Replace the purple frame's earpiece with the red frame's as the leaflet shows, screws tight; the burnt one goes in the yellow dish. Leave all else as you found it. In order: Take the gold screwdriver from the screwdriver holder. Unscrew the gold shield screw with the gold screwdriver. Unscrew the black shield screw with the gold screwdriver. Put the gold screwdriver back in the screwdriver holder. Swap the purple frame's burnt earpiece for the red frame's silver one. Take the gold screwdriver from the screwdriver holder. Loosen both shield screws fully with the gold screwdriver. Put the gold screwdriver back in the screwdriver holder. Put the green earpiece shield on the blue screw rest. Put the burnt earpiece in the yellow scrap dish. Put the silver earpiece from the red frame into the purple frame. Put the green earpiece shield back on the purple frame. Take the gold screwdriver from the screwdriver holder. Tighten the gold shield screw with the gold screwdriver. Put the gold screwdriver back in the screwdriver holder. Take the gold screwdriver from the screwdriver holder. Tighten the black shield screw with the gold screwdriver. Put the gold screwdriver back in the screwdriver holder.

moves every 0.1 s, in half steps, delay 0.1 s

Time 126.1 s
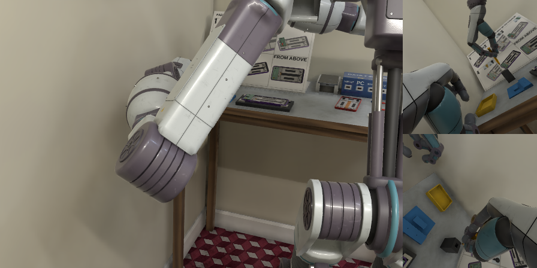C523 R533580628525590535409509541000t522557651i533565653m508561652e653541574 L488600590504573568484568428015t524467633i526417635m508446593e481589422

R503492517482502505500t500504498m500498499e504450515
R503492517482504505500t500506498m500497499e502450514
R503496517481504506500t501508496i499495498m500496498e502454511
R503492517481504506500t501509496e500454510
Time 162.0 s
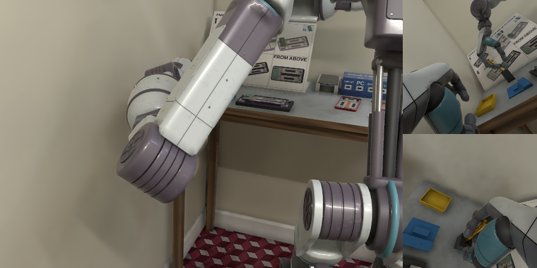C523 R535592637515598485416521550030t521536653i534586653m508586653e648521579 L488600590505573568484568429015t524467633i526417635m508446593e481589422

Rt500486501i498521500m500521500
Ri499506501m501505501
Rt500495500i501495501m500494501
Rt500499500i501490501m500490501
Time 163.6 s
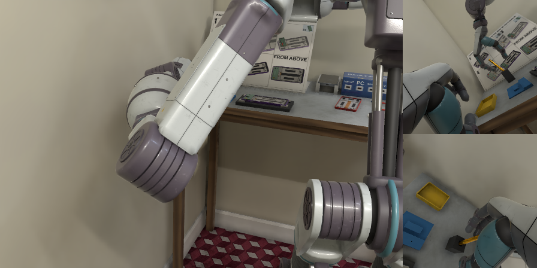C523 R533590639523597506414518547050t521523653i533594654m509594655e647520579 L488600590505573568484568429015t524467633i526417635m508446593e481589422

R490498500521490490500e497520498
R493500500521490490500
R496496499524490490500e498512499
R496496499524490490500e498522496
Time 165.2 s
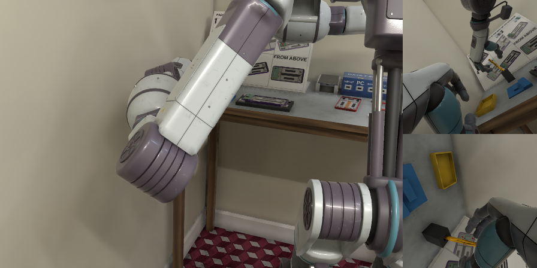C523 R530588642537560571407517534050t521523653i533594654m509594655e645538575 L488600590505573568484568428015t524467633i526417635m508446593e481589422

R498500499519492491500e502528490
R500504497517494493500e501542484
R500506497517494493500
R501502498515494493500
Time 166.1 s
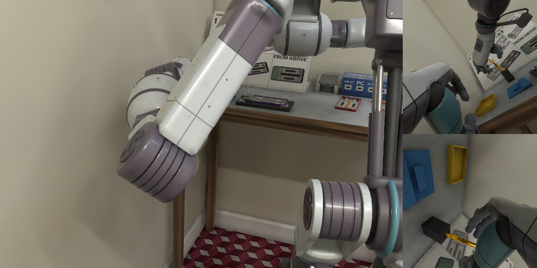C523 R530588642535543583406519530050t521523653i533594654m509594655e646546572 L488600590505573568484568428015t524467633i526417635m508446593e481589422

R499502502500500497500t500508500i500492500m500492500
R499502502498500496500t500510500i500490500m500490500
R498500503t500509500i500490500m500495500
R498500503497500498500t500504500i500495500m500495500
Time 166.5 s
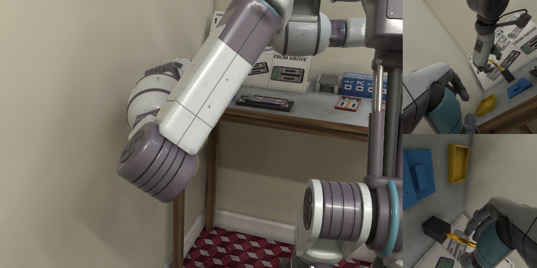C523 R530588642536543583407521530031t521532653i533584655m509584655e645546572 L488600590504573568484568428015t524467633i526417635m508446593e481589422

R498500503498500496500t500499500i500501500m500499500
R498500503t500504499i500498500m500496499
R497502500498500499500t500501500i500499500m500499500
R497502500497500498500t500504499m500498499
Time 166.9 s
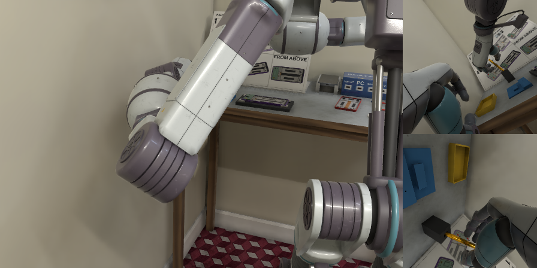C523 R529588643537543582407523530024t521536653i533581655m509580654e644545572 L488600590504573568484568428015t524467633i526417635m508446593e481589422

Rt501509498i500496499m500496499
R499500502500498497500t500501500i500499500m501500500
Rt500504499i500497499m500498499
Rt499495501i500501500m500501501
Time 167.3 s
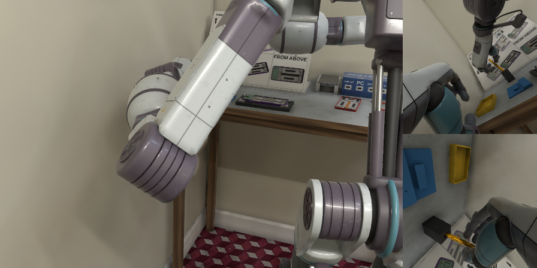C523 R529589643537543582408525529017t522541652i533578654m509578654e643545572 L488600590505573568484568429015t524467633i526417635m508446593e481589422

hold
Ri500502501m500501501
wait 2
R498500499t500501500i500499500m500498500
Rt500505500i500495500m500495500
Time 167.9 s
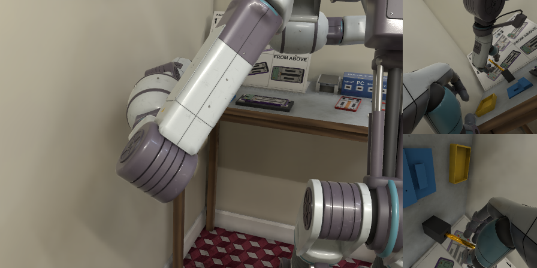C523 R529589643537543582407525529022t521537653i533579655m509579654e643544572 L488600590505573568484568428015t524467633i526417635m508446593e481589422

Ri500495500
Ri500495500m500495500
Rt500503500i500494500m500495500
Rt500503500i500494500m500495500
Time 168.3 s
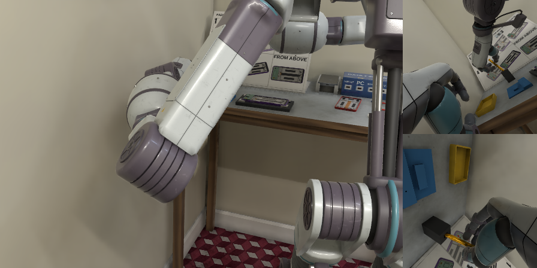C523 R529589643537543582407525529012t521541653i534574655m509573655e643544572 L488600590505573568484568429015t524467633i526417635m508446593e481589422

Rt500504500i500494500m500495500
Rt500499500i500494500m500495500
Rt500501500i500498500m500499500
Rt501510497i499495498m500497498
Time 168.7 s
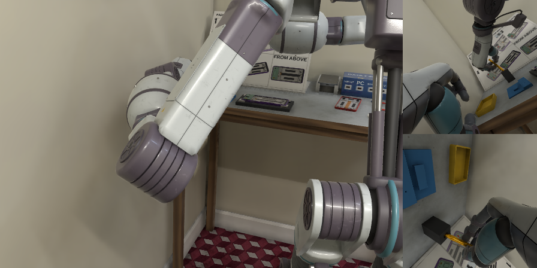C523 R528589643537543582407525528006t521541654i534568656m509568655e643544572 L488600590505573568484568429015t524467633i526417635m508446593e481589422

Rt502521493i498492496m499494496
Rt503525491i497489495m499491495
Ri497488495
Rm499490495
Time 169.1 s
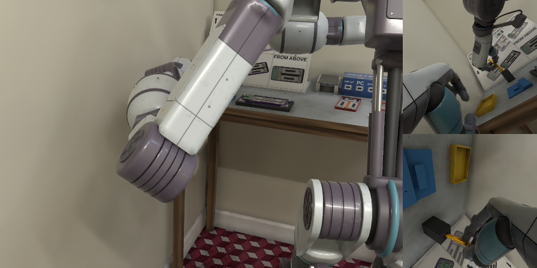C523 R529589643537543582407525529003t521544653i533568655m509567654e643545572 L488600590505573568484568428015t524467633i526417635m508446593e481589422

hold
hold
R500496500
R499492502
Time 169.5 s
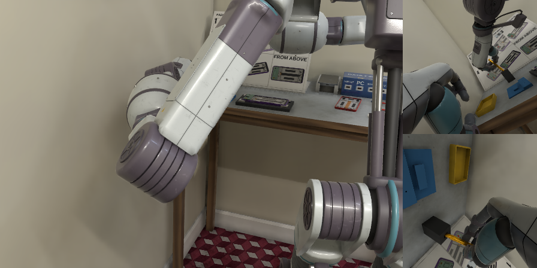C523 R529588643537543582407525529003t521545653i533568655m508567654e643544572 L488600590505573568484568428015t524467633i526417635m508446593e481589422

R499488504
R499486504
R499484504
R498486503
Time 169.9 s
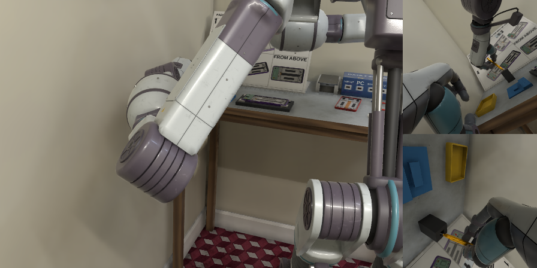C523 R528586643537543582407525528003t521545653i533568655m508567654e643543573 L488600590505573568484568429015t524467633i526417635m508446593e481589422

R498488503
R499490504
R500492503
hold
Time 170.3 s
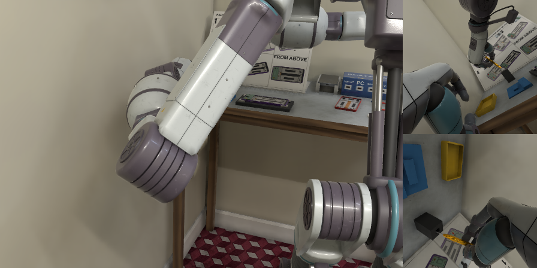C523 R528584644537543582407525529003t521545653i533568655m508567654e643542573 L488600590505573568484568429015t524467633i526417635m508446593e481589422

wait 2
R498500499
R500500497
R500502497
R500502497
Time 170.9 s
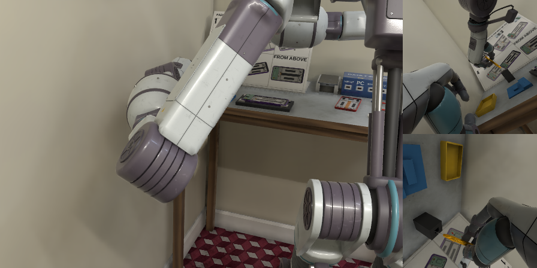C523 R528583644537543582407525529003t521545653i533568655m508567654e643542573 L488600590505573568484568428015t524467633i526417635m508446593e481589422

R498502496
R498500496
R501502496
R500500497
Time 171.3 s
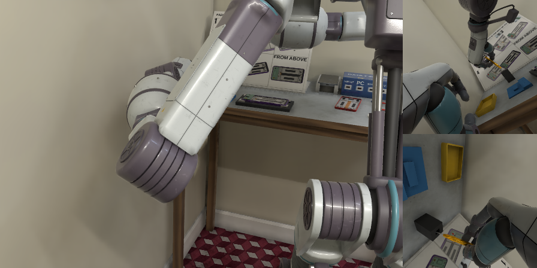C523 R528584643537543582407525528003t521545653i533568655m508567654e643542573 L488600590505573568484568428015t524467633i526417635m508446593e481589422

hold
R500500500
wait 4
Rt502522492i498487495m500491496
hold
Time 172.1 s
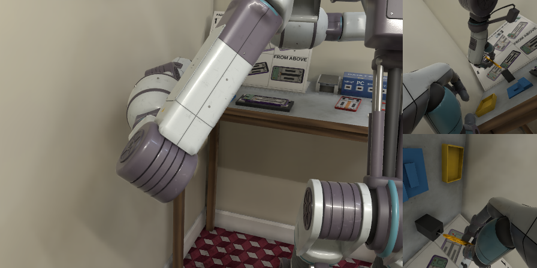C523 R528584643537543582407525529003t521545653i533568655m508567654e643543573 L488600590505573568484568429015t524467633i526417635m508446593e481589422

hold
hold
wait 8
Rt503522493i496487495
hold
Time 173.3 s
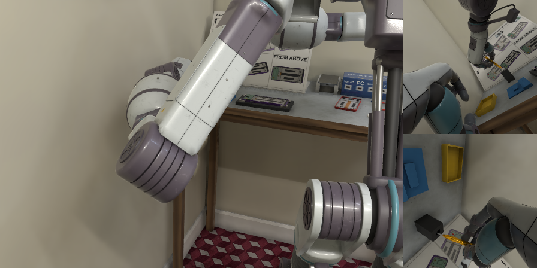C523 R528584643537543582407525529002t521545653i535568655m510567654e643543573 L488600590505573568484568428015t524467633i526417635m508446593e481589422

hold
hold
hold
hold
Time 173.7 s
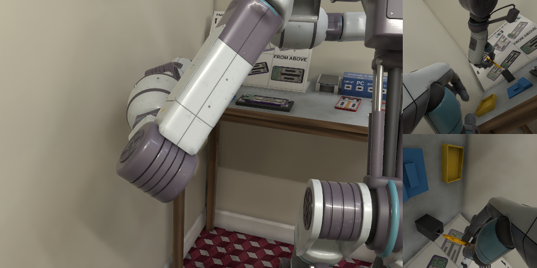C523 R528584643537543582407525529002t521545653i533568655m510568654e643543573 L488600590505573568484568428015t524467633i526417635m508446593e481589422

hold
hold
hold
hold
hold
hold
hold
hold
Rt504522492
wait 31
R499496502
R499492502
R497492500
R497492500502500501500
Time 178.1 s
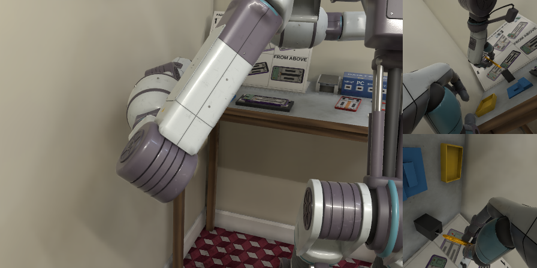C523 R528583643537543582407525529002t521545653i533568655m510568654e643542573 L488600590505573568484568428015t524467633i526417635m508446593e481589422

R499490502503500502500
R502490501
R502492501502500504500
R501492498504498505500
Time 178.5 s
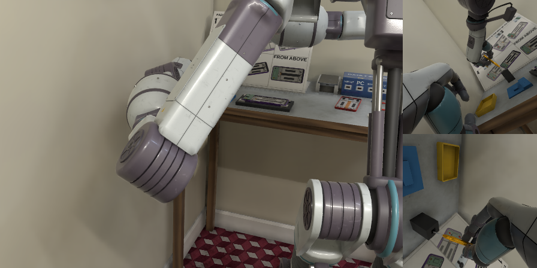C523 R527581643537542583407524529002t521545653i533568655m510568654e643542573 L488600590505573568484568429015t524467633i526417635m508446593e481589422

R503492495505498503500
R505488493507498505500
R505488493508498506500
R506490495510498507500
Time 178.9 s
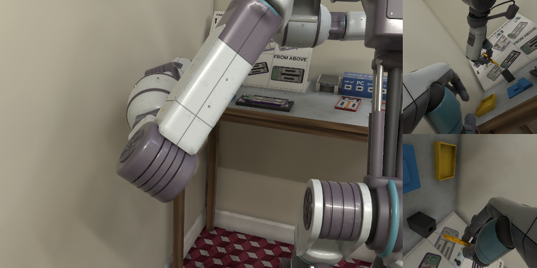C523 R528579642534541585406519528002t521545653i533568655m510568654e645543573 L488600590505573568484568429015t524467633i526417635m508446593e481589422

R506494492509498509500e520504499
R506496492509496509500
R506498487510496507500
R511500481510498507500
